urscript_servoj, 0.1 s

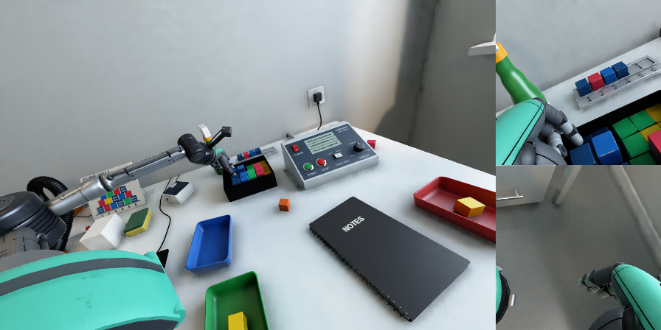R joints 51 109 -111 140 -17 -32 97, 168 -340 517, -33 0 -94, 94 0 -33, 96, tips 15 -12 123, 21 106 124, 4 106 125, -13 107 122, -28 104 102. L joints 89 109 -71 113 60 -54 80, 511 570 802, 29 -9 -95, -54 -83 -9, 20, tips 15 -22 124, 15 -71 125, 7 -43 74, -10 -40 66, -21 -39 59. Torso joints 77. Base. Head 48 15. Camera 233 69 1116, 50 72 -48, 69 -67 -28
servoj([0.8877, 1.9063, -1.9436, 2.4497, -0.2924, -0.5610, 1.6979]) # right
rq_move(0) # right
set_thumb([0.015, -0.012, 0.123]) # right
set_index([0.021, 0.106, 0.124]) # right
set_middle([0.004, 0.106, 0.125]) # right
set_ring([-0.013, 0.107, 0.122]) # right
set_little([-0.028, 0.104, 0.102]) # right
servoj([1.5560, 1.8996, -1.2393, 1.9649, 1.0434, -0.9441, 1.3979]) # left
rq_move(202) # left
set_thumb([0.015, -0.022, 0.124]) # left
set_index([0.015, -0.071, 0.125]) # left
set_middle([0.007, -0.043, 0.074]) # left
set_ring([-0.010, -0.040, 0.066]) # left
set_little([-0.021, -0.039, 0.059]) # left
set_torso([0.077])
set_base([0.000, 0.000, 0.0000])
set_head([0.8363, 0.2615])

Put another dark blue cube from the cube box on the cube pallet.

rq_move(217) # left
set_thumb([0.016, -0.027, 0.124]) # left
set_index([0.015, -0.066, 0.125]) # left
set_ring([-0.010, -0.040, 0.065]) # left
set_head([0.8348, 0.2635])
